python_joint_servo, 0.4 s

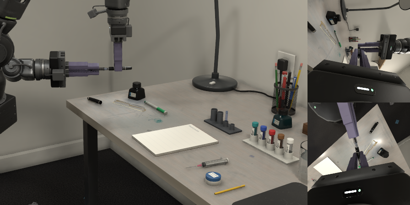R joints 48 5 19 107 -23 59 51, 396 -459 897, 0 -1 -100, 94 34 0, 12. L joints -25 73 26 110 155 59 44, 372 -389 890, 35 -94 0, -24 -9 97, 10. Torso joints 480. Camera -1156 -909 1348, 92 19 -33, 22 -98 3
right.servo_j([0.835, 0.088, 0.325, 1.871, -0.401, 1.032, 0.886])
right.gripper.move(0.012)
left.servo_j([-0.431, 1.266, 0.447, 1.922, 2.699, 1.036, 0.774])
left.gripper.move(0.010)
torso.move(0.480)

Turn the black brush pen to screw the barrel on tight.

right.servo_j([0.841, 0.120, 0.317, 1.819, -0.389, 1.062, 0.855])
right.gripper.move(0.007)
left.servo_j([-0.437, 1.270, 0.449, 1.907, 2.703, 1.026, 0.775])
left.gripper.move(0.007)
